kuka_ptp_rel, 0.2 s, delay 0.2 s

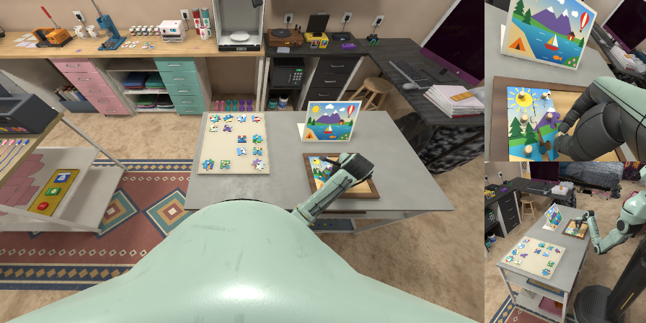R joints 52 19 109 7 -91 -9, 471 -443 77, 1 1 -100, 76 -65 0, 0, tips 19 44 149, 22 69 150, 8 54 76, -14 51 67. Torso joints 587. Base. Head 0 57. Camera 100 -19 755, 54 1 -84, 0 -100 -1

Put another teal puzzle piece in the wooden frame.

PTP_REL {A1 -0.30, A2 -0.34, A3 -0.45, A4 -1.38, A5 1.06, A6 2.06}
GRIP(0.5)
